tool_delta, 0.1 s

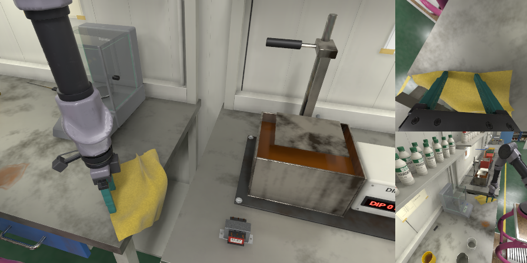R -226 542 422, 0 100 0, -28 0 96, 64. Camera 556, 0 61 79, 100 0 0

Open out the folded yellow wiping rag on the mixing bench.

R488499502500500519500
